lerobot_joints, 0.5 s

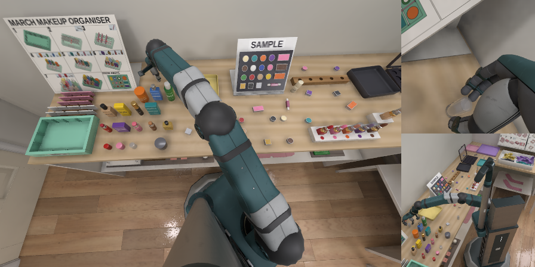R joints -84 60 44 39 0, 132 777 41, 0 0 -100, 11 99 0, 37, tips 15 21 124, 21 72 125, 4 73 125. Torso joints 480. Base. Head 52 69. Camera -25 217 606, 23 28 -93, 78 -62 0
{"j1.pos": -83.6, "j2.pos": 60.2, "j3.pos": 43.9, "j4.pos": 38.7, "j5.pos": 0.0, "grip.pos": 39, "thumb_x.pos": 15.1, "thumb_y.pos": 20.7, "thumb_z.pos": 124.1, "index_x.pos": 21.4, "index_y.pos": 72.4, "index_z.pos": 124.9, "middle_x.pos": 4.1, "middle_y.pos": 72.8, "middle_z.pos": 125.2, "t1.pos": 480.0, "forward.pos": 0.0, "left.pos": 0.0, "turn_left.pos": 0.0, "pan.pos": 51.5, "tilt.pos": 68.7}

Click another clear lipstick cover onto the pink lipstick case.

{"j1.pos": -83.6, "j2.pos": 60.3, "j3.pos": 43.9, "j4.pos": 38.7, "j5.pos": 0.0, "grip.pos": 28, "thumb_x.pos": 15.2, "thumb_y.pos": 26.8, "thumb_z.pos": 124.1, "index_x.pos": 21.4, "index_y.pos": 68.1, "index_z.pos": 124.9, "middle_x.pos": 4.2, "middle_y.pos": 65.6, "middle_z.pos": 125.2, "t1.pos": 480.0, "forward.pos": 0.0, "left.pos": 0.0, "turn_left.pos": 0.0, "pan.pos": 51.6, "tilt.pos": 68.7}
